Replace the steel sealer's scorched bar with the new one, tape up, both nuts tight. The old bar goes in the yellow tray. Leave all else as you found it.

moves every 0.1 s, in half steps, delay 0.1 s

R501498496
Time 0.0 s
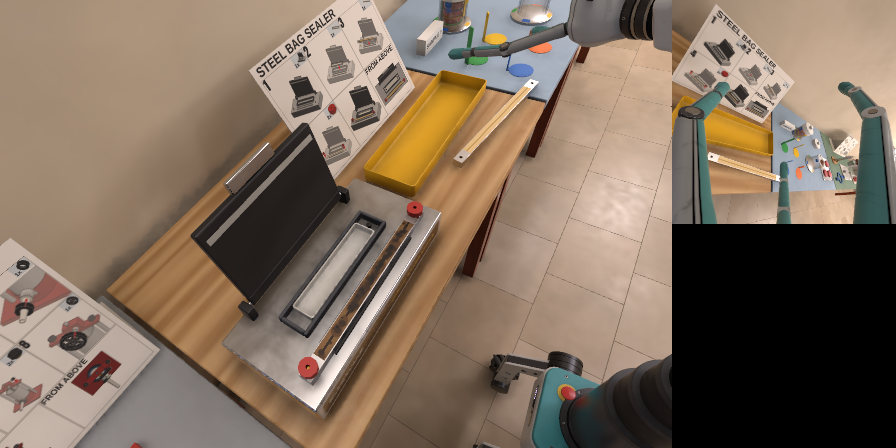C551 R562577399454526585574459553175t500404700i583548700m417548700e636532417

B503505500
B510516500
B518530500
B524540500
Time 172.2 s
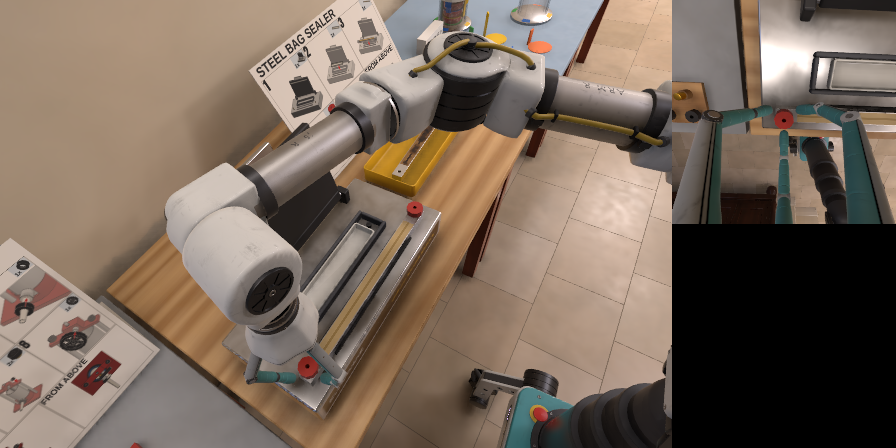C551 R477634290499600505580498560042t500473699i524514700m476514699e533575360

R500498497500348500500
R500498497500348500500
R500498497500348500500
R500500497500350500500
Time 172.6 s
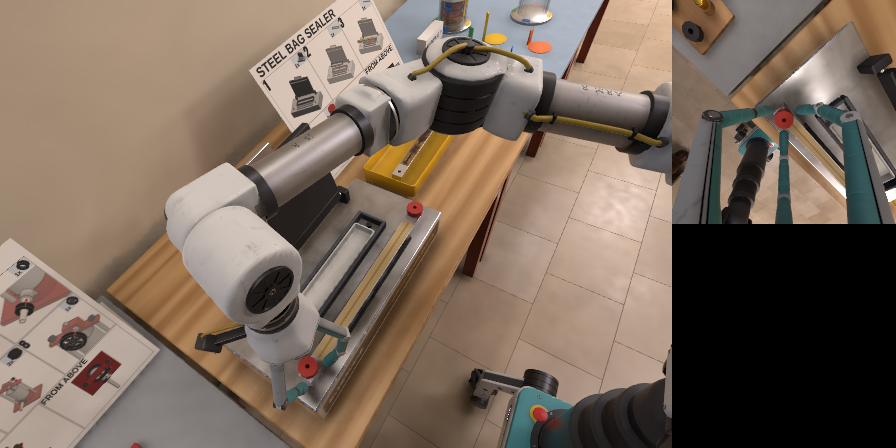C551 R478634293495600503510498599042t500473699i524514700m476514699e533577360

R501500499500350500500
R501498499500350500500
R500498497500348500500
R500498497500348500500
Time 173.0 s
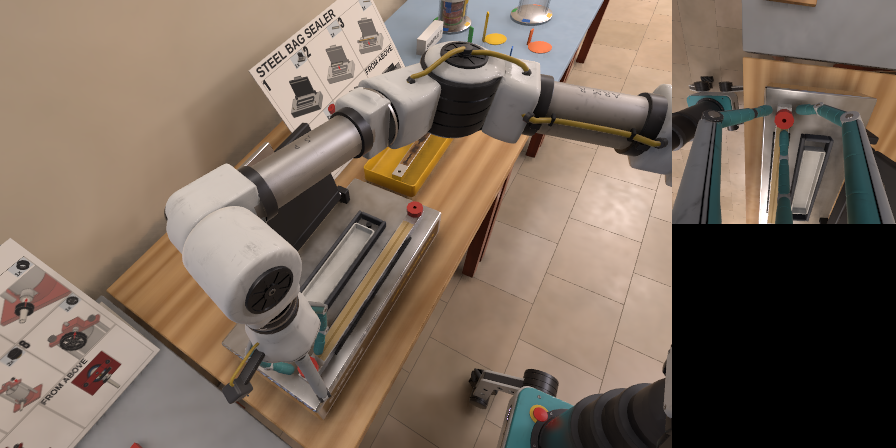C551 R478634297495600498434498576042t500473699i524514700m476514699e533578360

R501498496500348500500
R501498496500348500500t500505500i495497499m504498500
R503498497500348500500t500511500i491494499m509495500
R501498499500374500500t500502500i496497499m503498500
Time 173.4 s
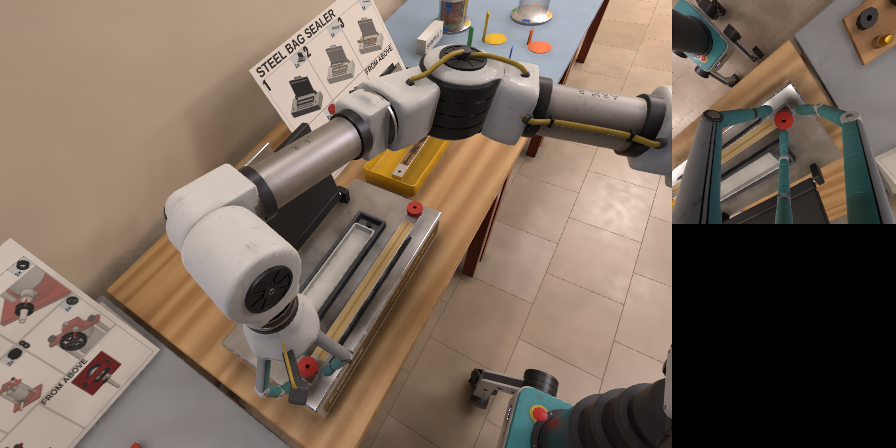C551 R474634298498600495400498503040t500474699i523513700m477514699e533579360

R501498499500418500500t500506498i490494497m509495497
R500498497500460500500t500501500i500500501m501500500
Rt500507499i494496499m508496499
Rt500511497i488492496m514493496
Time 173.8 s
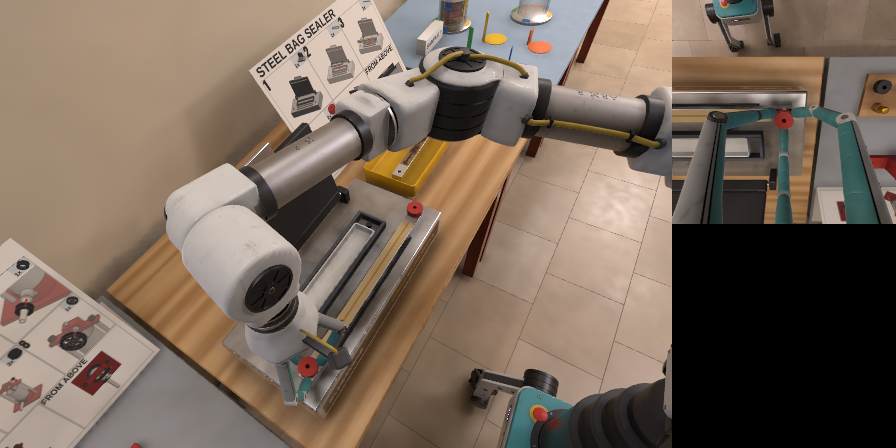C551 R472634298501600494413498451027t500481699i516510699m482510699e533580360

Rt500514495i483490493m518490493
R500500497500506500500t500509497i489493496m512494496
R500498497500544500500
R501498499500590500500i490494496
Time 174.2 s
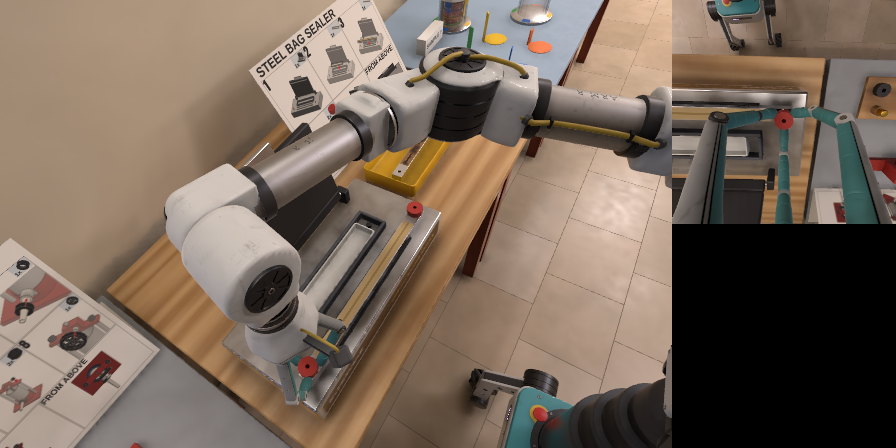C551 R472634298501600494413498450024t500482699i515509699m483510699e532580360

R501498499500626500500m511493496
R501498499501644501500
R500498497500648500500
R501498496500650500500
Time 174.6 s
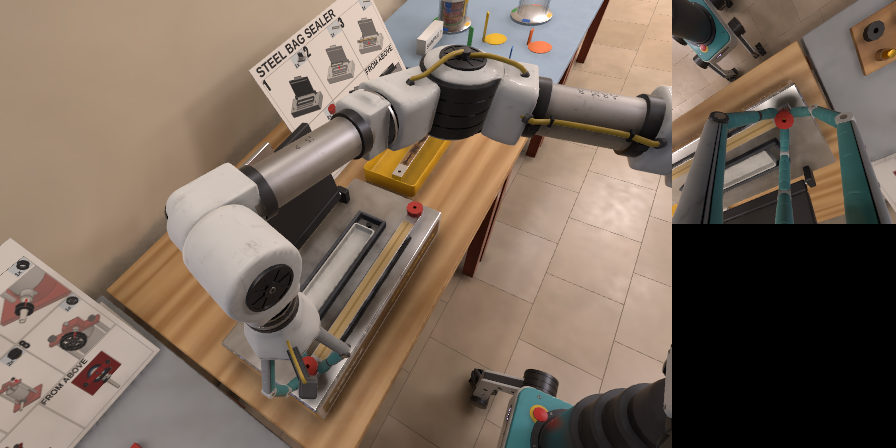C551 R475634298497600495401498512025t500482699i516509699m484510699e533579361

R500498497500650500500t500509498i487495496m510491496
R500498497500652500500
R500498497500652500500
R503498497500652500500
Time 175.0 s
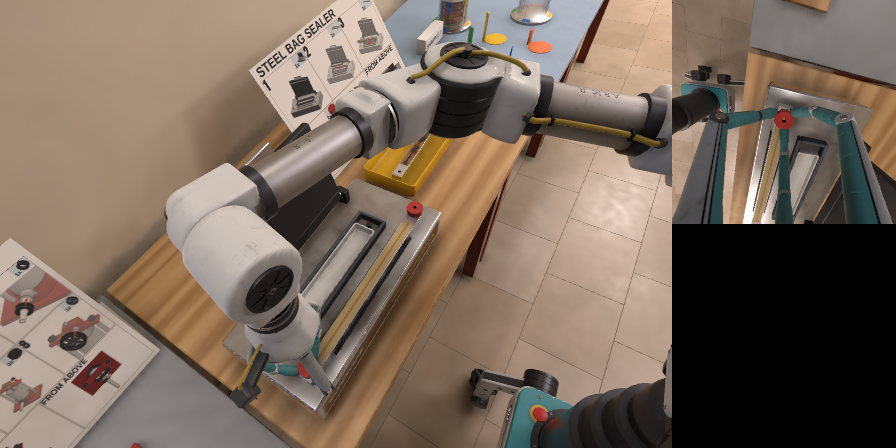C551 R478634296494600498441498580025t500482699i516509699m484510699e533578360

R501498499500652500500
R501498499500652500500e501486499
R500498497500652500500
R501498496500650500500
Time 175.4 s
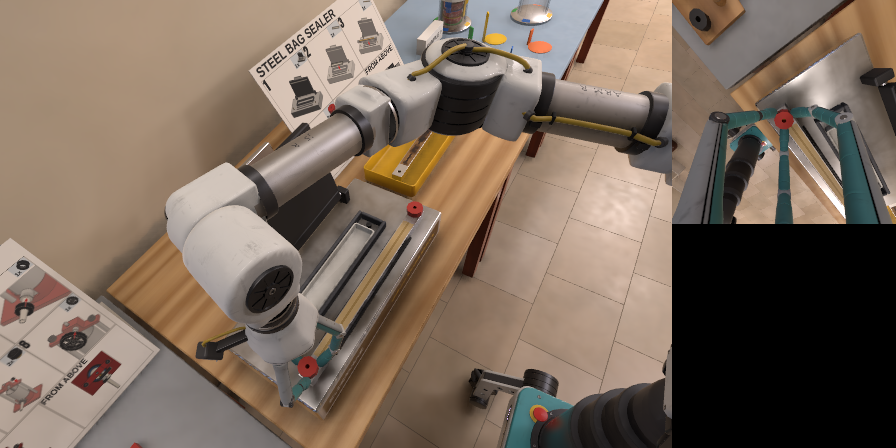C551 R478634293495600503518498598025t500482699i516509699m484510699e533577361

R501498496500650500500i488496496m510492496
R501498496500650500500
R503498497501652499500
R503498497501652499500
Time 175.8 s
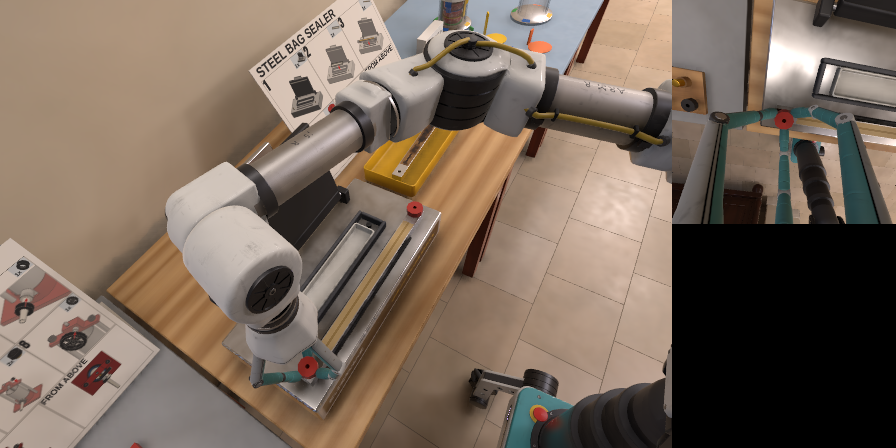C551 R476634290499600505584498554025t500482699i516509699m483510699e533575360

R503498497500652500500
R503498497500652500500t500510497i487494496m512491496
R501498496500652500500t500511496i486494495m513490495
R501498496500650500500t500510497i488495496m511491496
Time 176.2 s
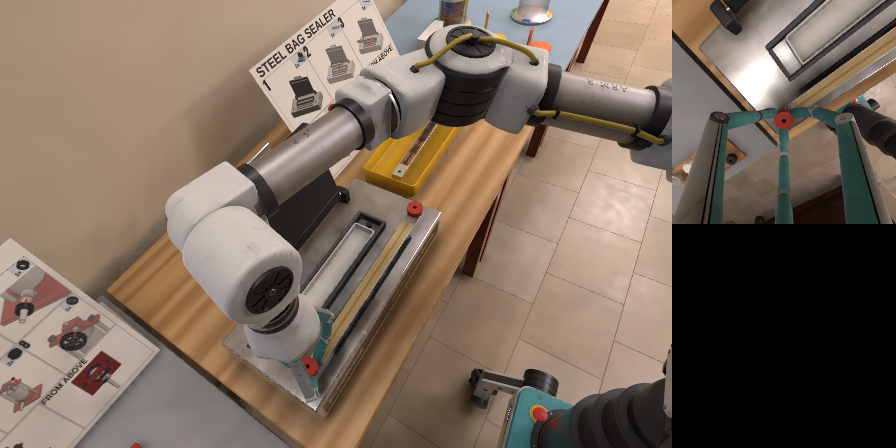C551 R473634290503600504597498475024t500482699i515509699m483510699e534573360

R501498496500650500500t500509497i489496496m510492496
R501498496500650500500t500510497i487495495m512491495
R501498496500652500500t500512497i485494495m514490495
R501498496500652500500t500512496i485493495m515489494
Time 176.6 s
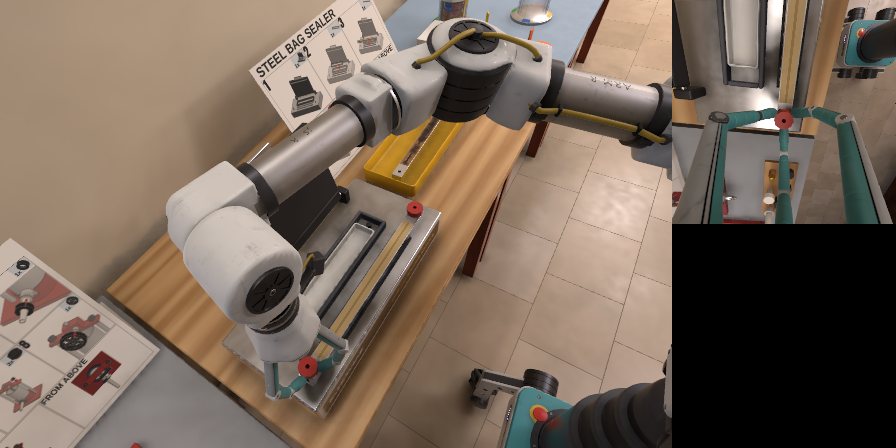C551 R470634292505600501549498413024t500482699i515509698m483510699e534571360

R500498497500652500500t500509498i489496497m510492496
R500498497500644500500t500507498i491496497m508493497
R500498497500608500500t500502499i497499499m503498499
R501500499500556500500t500499500i501500500m500501500
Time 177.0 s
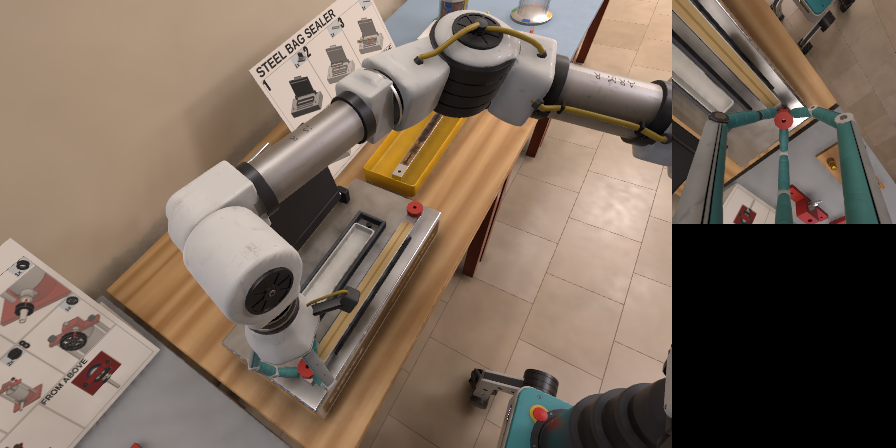C551 R470634295504600497471498404025t500481699i516509699m483509699e534569360

R501500499500482500500t500499500i501501500m499501500
R501500499500420500500t500498500i501501500m498500500
R501500499500376500500t500498500i501502500m498500500
R500498497500358500500t500494500i505503500m495502500
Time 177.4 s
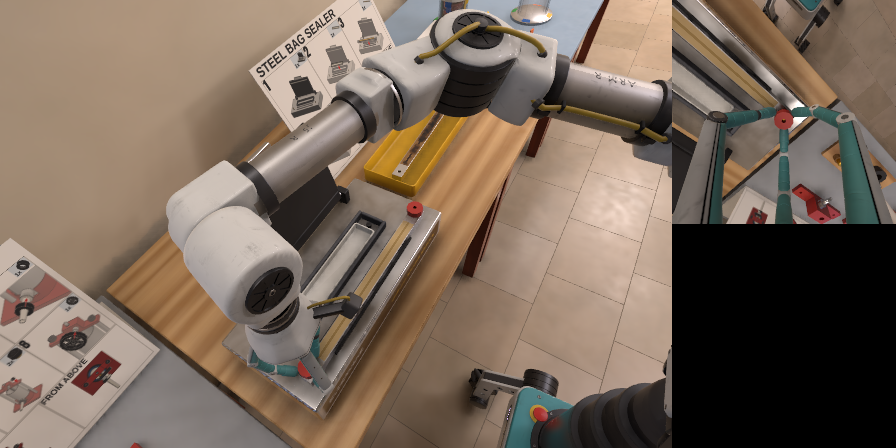C551 R470634295505600497478498402029t500479699i517510699m481511699e534569360

R501498499500350500500m496503500
R501498496500350500500i504502500m497502500
R501498496500348500500
R501498496500348500500i502501500
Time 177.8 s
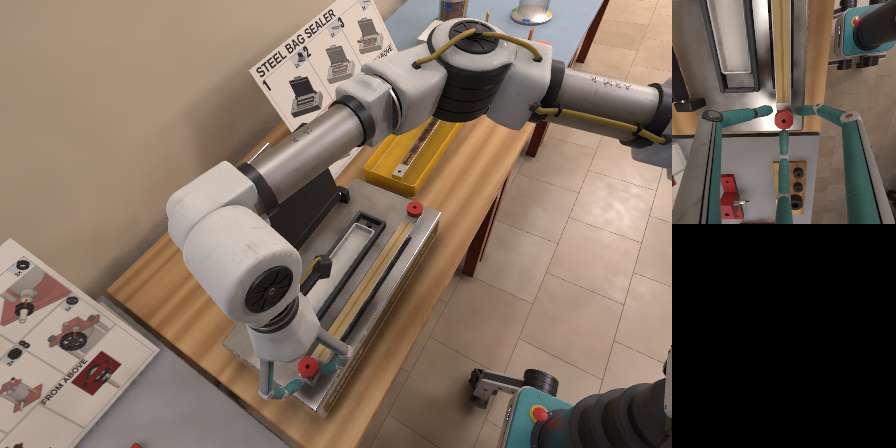C551 R471634292506600501555497416040t500473699i522513699m477513699e534571360

R501498496501348501500t500499500
R501498499501350501500m499501500
R501498499501350501500
R501498499500350500500
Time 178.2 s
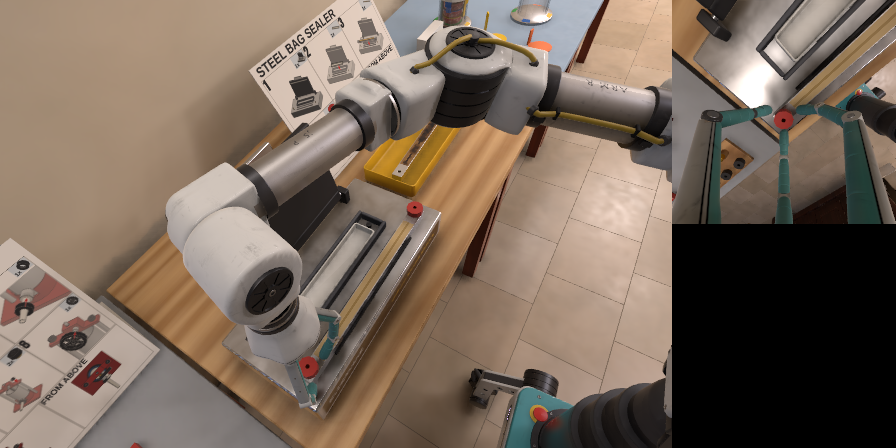C551 R473634290503600505599498483042t500473699i524514699m477514699e534573360

R501500499500348500500
R500500497500348500500
R500498497500348500500
R501498496500348500500
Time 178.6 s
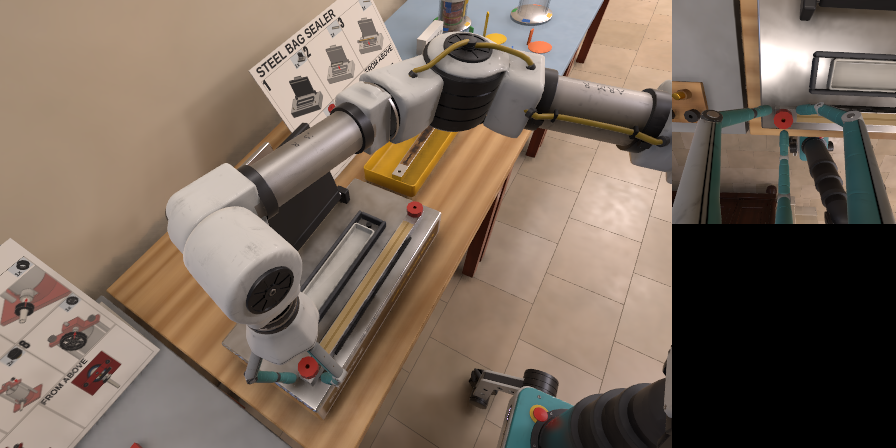C551 R477634290499600505580498560043t500472699i524514699m476514699e533575360

R500498497500348500500
R501498499500348500500
R501498499500350500500
R503498497500350500500
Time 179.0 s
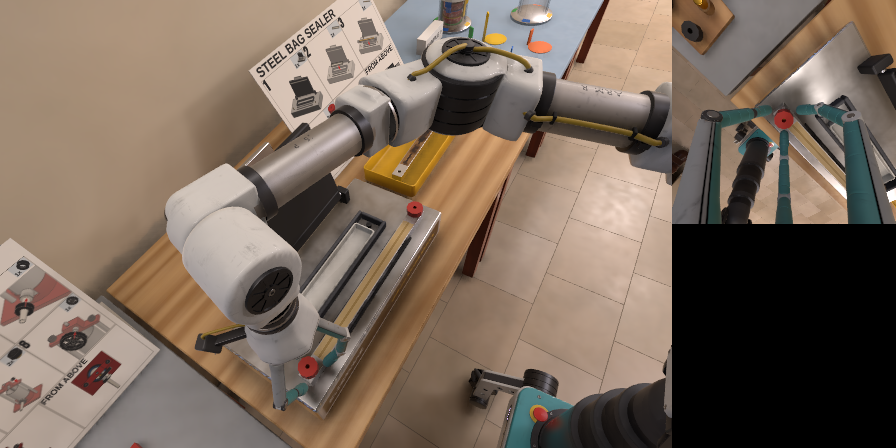C551 R478634293495600503510498599043t500472699i524514699m476514699e533577360

R503498497500350500500
R500498497500348500500
R500498497500348500500
R500498497500348500500
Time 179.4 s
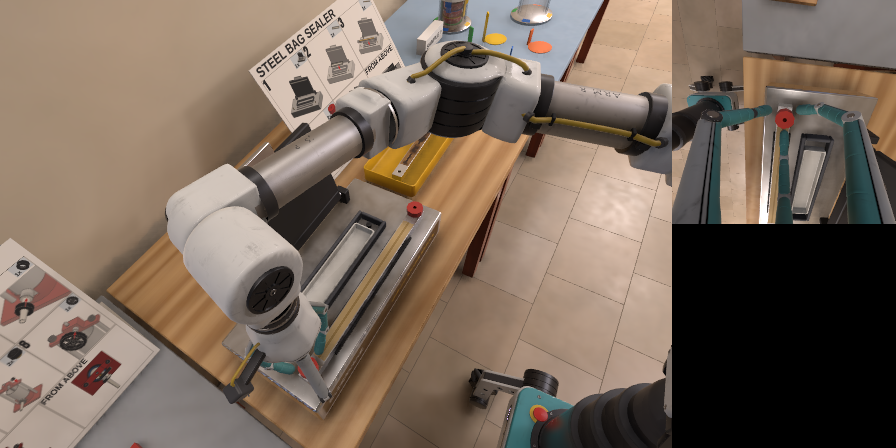C551 R478634297495600498434498575043t500472699i524514699m476514699e533578360

R501498496500348500500
R503498497500348500500t500502500i499499500m502499500
R501500499500348500500t500507500i494496500m507496500
R501500499500356500500t500511500i491494500m509494500
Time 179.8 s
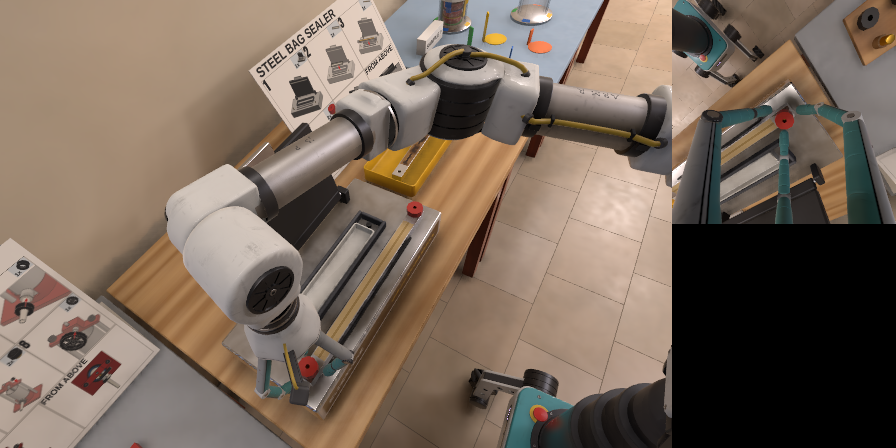C551 R475634298498600495400498503041t500474699i523514699m477514699e533579360

R500500497500394500500t500501500i498499500m502499500
Rt500505499i493496498m507496498
Rt500509497i487493496m514493495
Rt500513496i484491495m518491494
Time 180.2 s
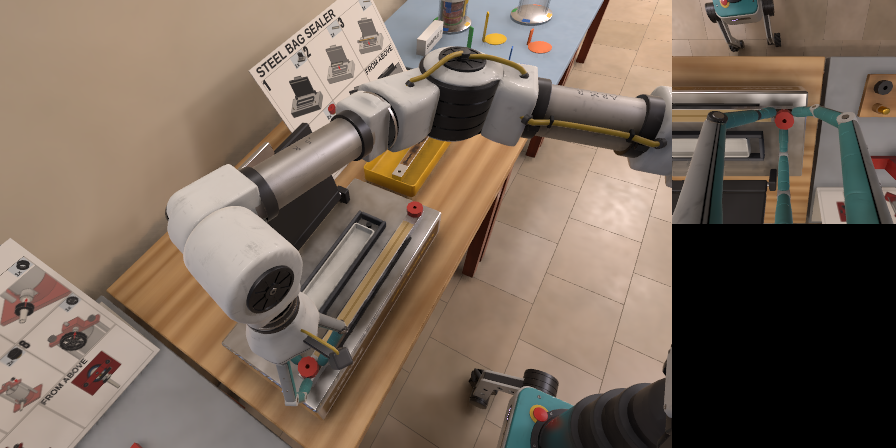C551 R472634298501600494413498450027t500481699i517510698m482509699e533580361

Rt500507498i491495497m512495496
Rt500506498m512495496
R501498499500524500500
R501498499500568500500
R501498499500610500500
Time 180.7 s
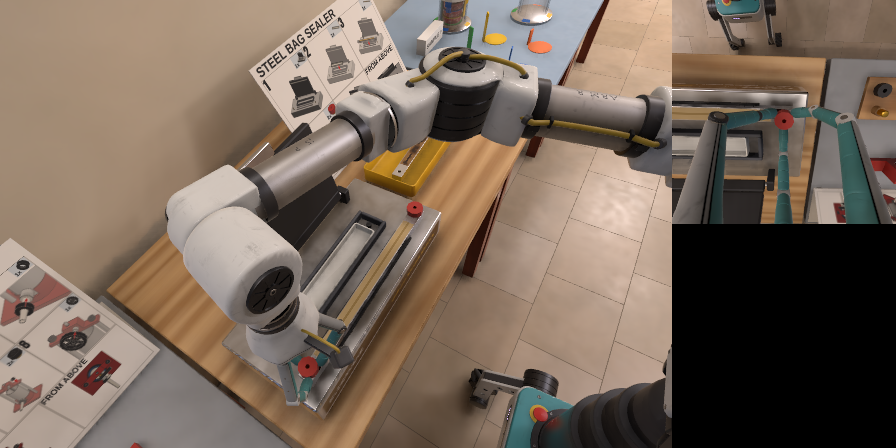C551 R472634298501600494413498451025t500482698i516509698m483509699e533580360

R501498496500636500500
R501498496500646500500
R501498496500650500500i489497497m510493497
R500498497500650500500
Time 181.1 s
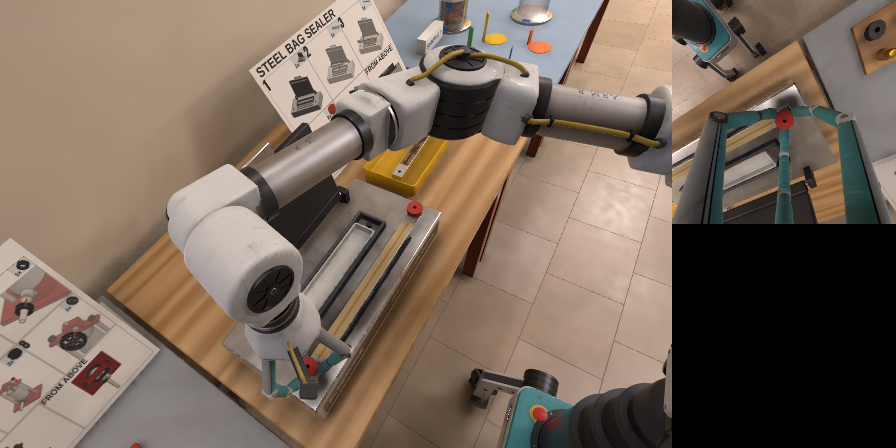C551 R475634298497600495401498512025t500482698i517508698m484510699e533579361

R500498497500652500500
R500496497500652500500
R501496499500652500500
R501496499500652500500
